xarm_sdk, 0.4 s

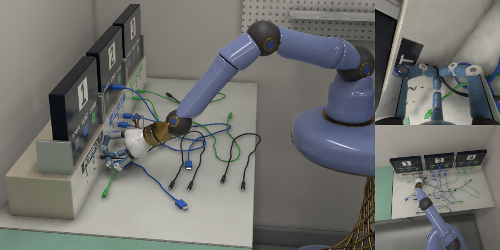R 775 224 841, 86 -4 -51, -51 2 -86, 8, tips 0 -10 131, 11 6 131, -12 6 131. Base. Camera 372 1686 1645, 10 -90 -42, -99 -11 1
arm.set_servo_cartesian([774.9, 223.8, 841.0, -120.7, 0.0, -92.6])
arm.set_gripper_position(46)
arm.move_thumb(0.0, -9.9, 130.9)
arm.move_index(10.7, 5.9, 131.2)
arm.move_middle(-12.0, 6.1, 131.3)
base.move(0.0, 0.0, 0.0)

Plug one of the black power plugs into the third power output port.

arm.set_servo_cartesian([774.1, 223.9, 841.6, -120.7, 0.1, -92.6])
arm.move_thumb(0.0, -10.9, 130.8)
arm.move_index(11.2, 6.4, 131.7)
arm.move_middle(-12.5, 6.6, 131.8)
base.move(-0.4, -0.1, 0.0)
